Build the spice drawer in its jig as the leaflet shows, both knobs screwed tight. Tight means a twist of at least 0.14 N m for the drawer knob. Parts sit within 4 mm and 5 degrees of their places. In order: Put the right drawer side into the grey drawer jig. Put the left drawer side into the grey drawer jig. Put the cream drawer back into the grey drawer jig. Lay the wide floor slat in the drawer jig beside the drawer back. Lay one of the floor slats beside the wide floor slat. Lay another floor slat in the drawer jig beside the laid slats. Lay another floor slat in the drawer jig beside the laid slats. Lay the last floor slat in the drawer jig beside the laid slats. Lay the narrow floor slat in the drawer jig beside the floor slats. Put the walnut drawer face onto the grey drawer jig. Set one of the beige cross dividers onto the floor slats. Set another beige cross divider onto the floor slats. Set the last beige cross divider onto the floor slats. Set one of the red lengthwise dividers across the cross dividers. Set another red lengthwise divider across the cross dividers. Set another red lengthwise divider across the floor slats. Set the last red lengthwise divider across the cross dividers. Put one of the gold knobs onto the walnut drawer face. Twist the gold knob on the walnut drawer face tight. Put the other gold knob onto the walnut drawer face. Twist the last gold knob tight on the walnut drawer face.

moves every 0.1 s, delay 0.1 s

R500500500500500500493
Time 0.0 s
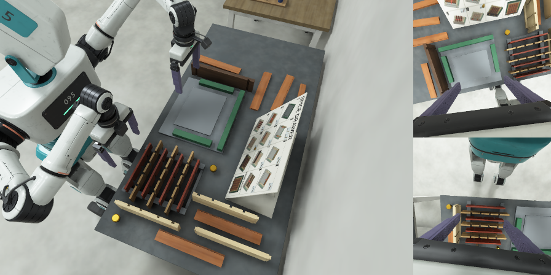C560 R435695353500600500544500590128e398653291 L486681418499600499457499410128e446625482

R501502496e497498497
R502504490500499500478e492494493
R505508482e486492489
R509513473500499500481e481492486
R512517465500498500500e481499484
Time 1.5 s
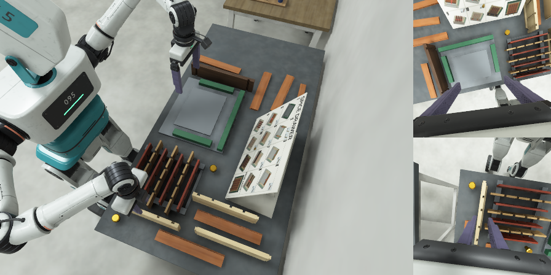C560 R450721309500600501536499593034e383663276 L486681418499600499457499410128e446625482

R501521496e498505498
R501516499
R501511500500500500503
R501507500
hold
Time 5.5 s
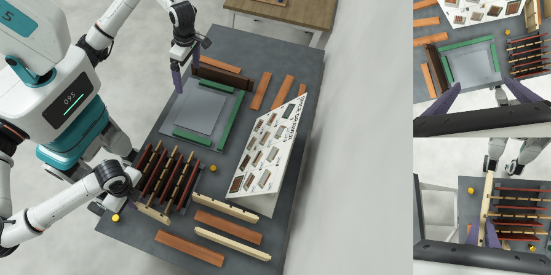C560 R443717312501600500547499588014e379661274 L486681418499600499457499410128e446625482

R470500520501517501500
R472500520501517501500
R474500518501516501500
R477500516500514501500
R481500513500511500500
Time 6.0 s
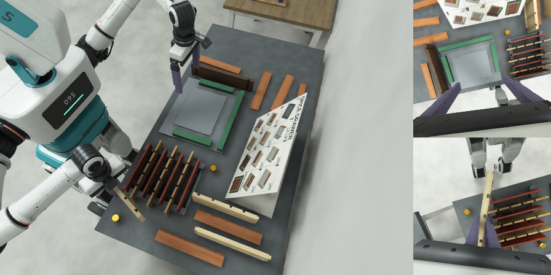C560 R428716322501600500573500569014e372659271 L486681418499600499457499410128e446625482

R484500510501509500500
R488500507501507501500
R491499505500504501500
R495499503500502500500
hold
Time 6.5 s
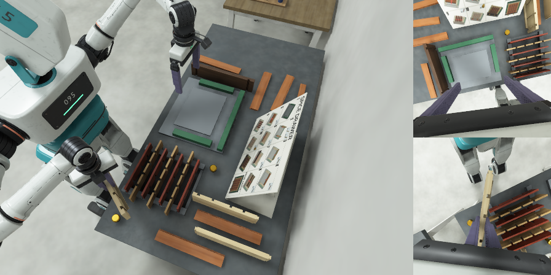C560 R420717327500600500582500557014e370659270 L486681418499600499457499410128e446625482

hold
hold
B500500504
B500500511
B500500519
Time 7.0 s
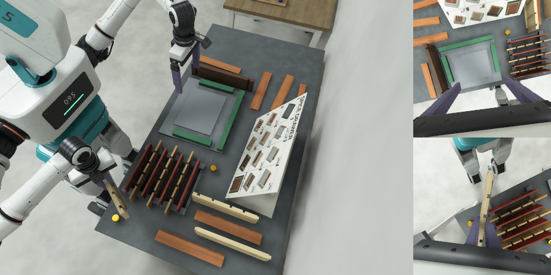C560 R420716327501600500583499556014e370659270 L486681419499600499457499410128e446625482

B500500526
L500500501 B500500533
R501500501 B500500540
B500500547
L500500501 B500500554
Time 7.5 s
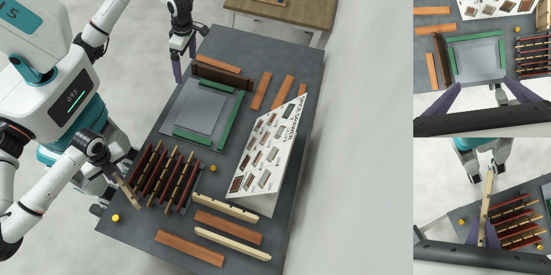C560 R427717335501600500576499565014e384659272 L483681433500600499467499405128e437625491

B500500560
B500500564
B500500569
B500500573
R500499501500499500500 L499500501 B500500576
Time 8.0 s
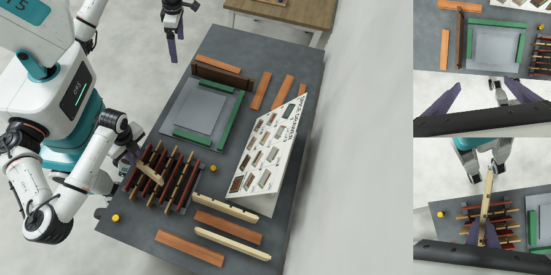C560 R441717353500600500559500581014e413659283 L473681461500600499490499401128e414625508

B500500579
R500499500 B500500581
B500500583
B500500583
B500500583
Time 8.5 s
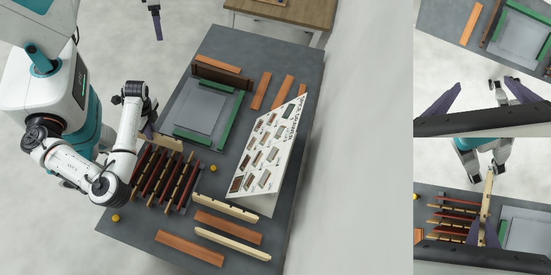C560 R451717381500600500531500595014e446659305 L449681493500600499520499402128e379626520

B500500582
B500500580
B500500577
B500500574
B500500571
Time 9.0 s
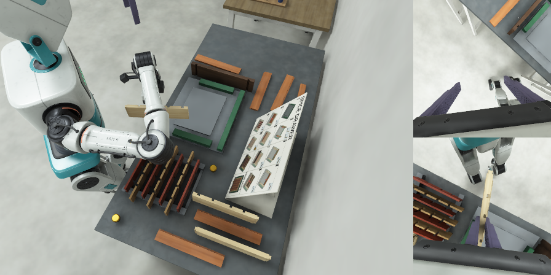C560 R453717411500600500501500600014e471659337 L416681517501600499549498413128e342626521

B500500567
B500500562
B500500556
L501500500 B500500550
B500500544
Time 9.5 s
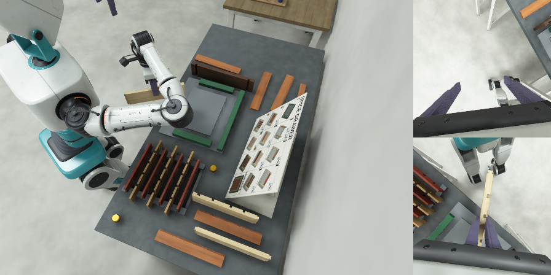C560 R448717434500600500476500597014e483659367 L386681529501600499569498428128e313626514

B500500537
R500499499 B500500530
B500500523
L501500499 B500500515
R501500499500501500500 B500500507
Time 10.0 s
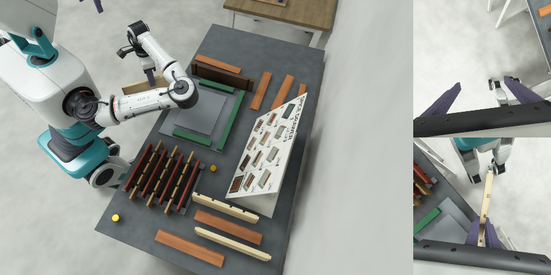C560 R442716446500600500464500593014e487659384 L369681532501600499578499437128e298625507

B502500497
B505500486
B510500475
L502500500 B516499464
B521499453
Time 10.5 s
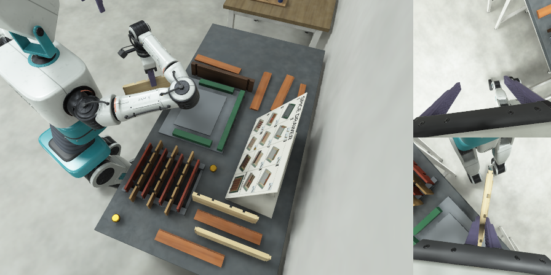C560 R445716445500600500467500594014e488659382 L374681533501600499576499435128e303625511

R501500500 B524499443
L501500500 B527499436
R500499499 B529498430
L501500500 B531498426
B532498423
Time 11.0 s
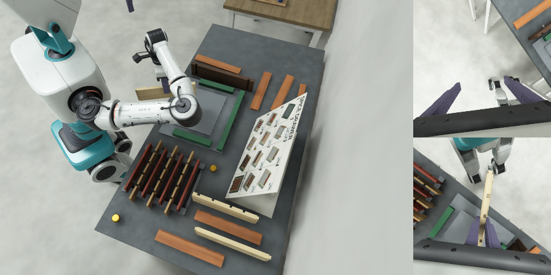C560 R462716434500600500489500599014e490659363 L412681535501600499560499420128e338625529

B532498423
L500500500 B532497425
B531497428
B528498433
B525499440
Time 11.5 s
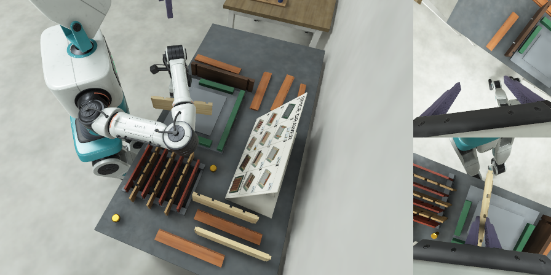C560 R480716414500600500517499598014e486659339 L461681525500600499535499406128e388625541

B521499448
B517499458
L499500500 B513500469
B508500481
L498500502 B503500492
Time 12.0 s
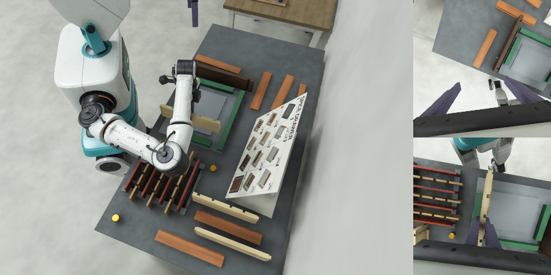C560 R488717399500600501535499594014e480659324 L490681512500600499517499402128e420625541

R499499501
hold
hold
R501500500
hold
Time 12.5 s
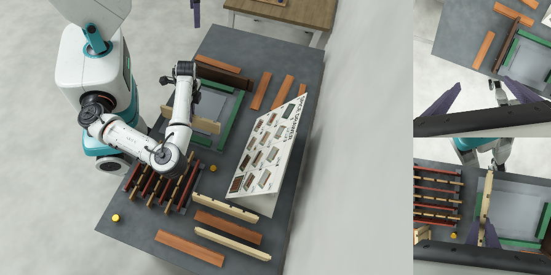C560 R488716399500600500536500593014e479659323 L491681511500600499516499401128e422625541

hold
R500506501
R501514501
R501520502
R502523503
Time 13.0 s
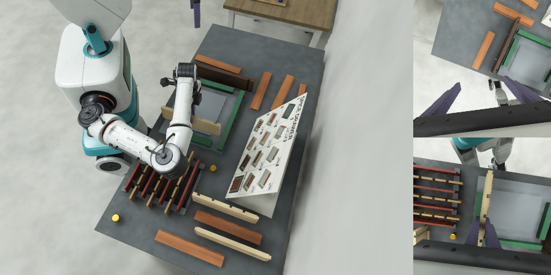C560 R488720399500600500536500593014e480660323 L491681511500600499516499401128e422625541

R501526503
R501525502
R500521501
R500517501
R500513500
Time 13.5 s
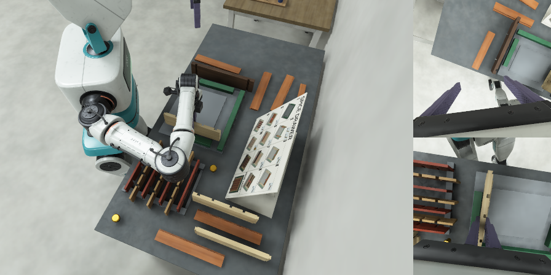C560 R489733400500600500536500593014e481667324 L491681511500600499516499401128e422625541

R500509500
R500504500
hold
hold
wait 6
R500500500499499500500
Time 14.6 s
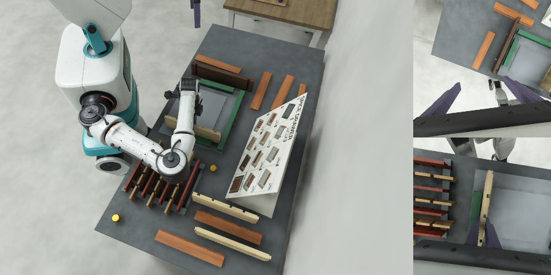C560 R489737400500600500536500593014e481669324 L491681511500600499516499401128e422625541

R500500499
R500501499
hold
R499502500
R499502500
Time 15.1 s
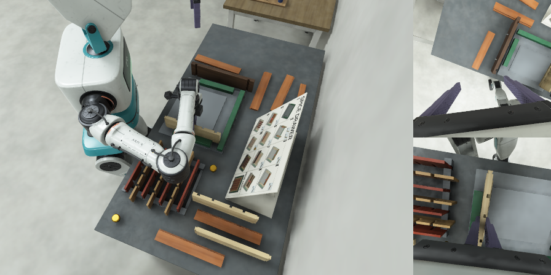C560 R489738400500600499535500594014e481669324 L491681511500600499516499401128e422625541

R500502500
R500502500
R500502500
R500501500
R500501500
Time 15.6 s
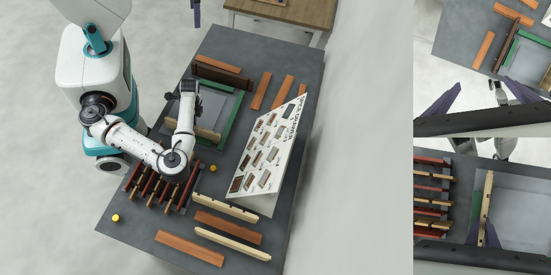C560 R489739400500600499535500593014e481670324 L491681511500600499516499401128e422625541

R500501500
R500501500
hold
R500500500
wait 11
R500500499
R500500499500501499500
hold
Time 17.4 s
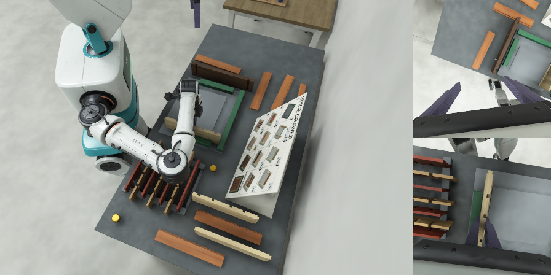C560 R489739400500600500536500593014e481670324 L491681511500600499516499401128e422625541

hold
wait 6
R500500499500500500517
hold
hold
hold
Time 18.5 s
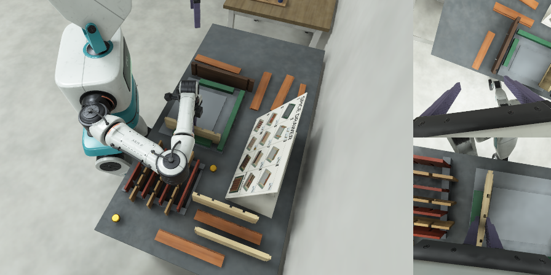C560 R489739399500600500536500593031e481670324 L491681511500600499516499401128e422625541

hold
hold
R501492500
R501483500
R500471500
R500463498
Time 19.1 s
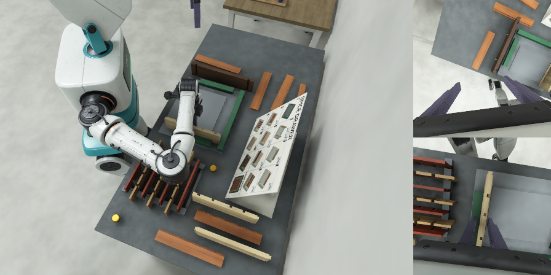C560 R489736399501600500536500593031e481668324 L491681511500600499516499401128e422625541

R504461486
R509467473
R514481462
R517494456
R518499454e473504472
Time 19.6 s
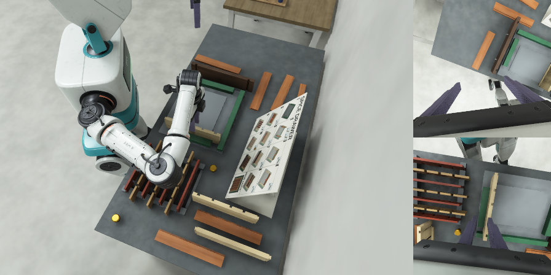C560 R494718387501600500536499593031e472664312 L491681511500600499516499401128e422625541

R518499453
R518499453
R517500452
R517500452
R517500453
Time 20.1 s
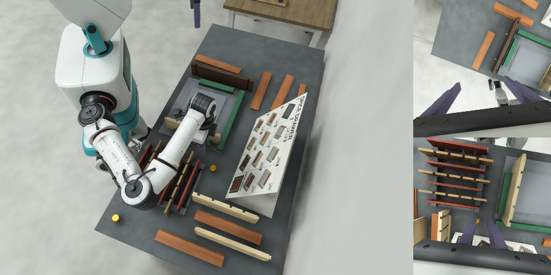C560 R502718363500600501536499593031e460666302 L491681511500600499516499401128e422625541

R517500453
R517500453
R518499452
R518499452
R518501455e493498497
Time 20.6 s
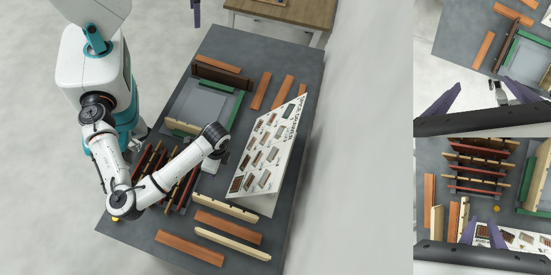C560 R513718335500600501536499593031e451669296 L491681511500600499516499401128e422625541

R517504459
R513511467
R509519476
R506522486
R503521493
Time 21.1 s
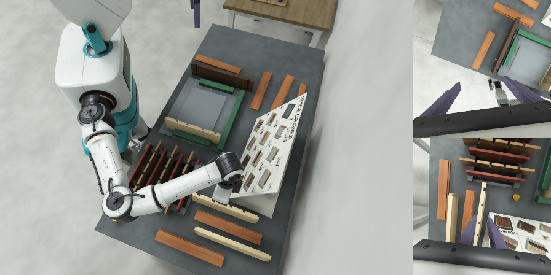C560 R520722318500600501536500593031e450669296 L491681511500600499516499401128e422625541

R501516498
R500510500
hold
R500501500
hold
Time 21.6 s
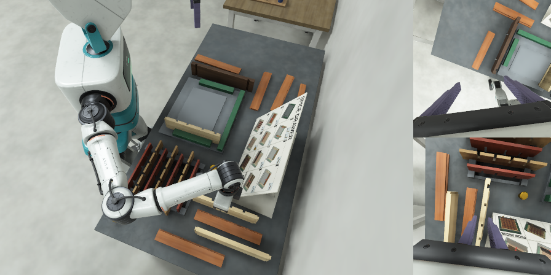C560 R521730316500600500536500593031e449670296 L491681511500600499516499401128e422625541

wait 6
R501504500
R502509500
R502514500
R501517499
R500517499500501500500
